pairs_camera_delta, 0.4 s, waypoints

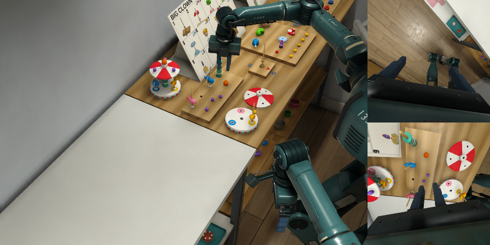R 147 -205 1757, 1 71 70, 98 12 -13, 22. L 242 218 1219, 1 71 71, 4 -71 71, 110. Base. Camera 1261, -1 -71 -71

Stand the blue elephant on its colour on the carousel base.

R: position x=-38 y=-29 z=+51 rotation rx=+0.6 ry=+14.2 rz=+14.4 grip=-1 | L: position x=+0 y=+0 z=+0 | base forward=+0 left=+0 turn_left=+0.0
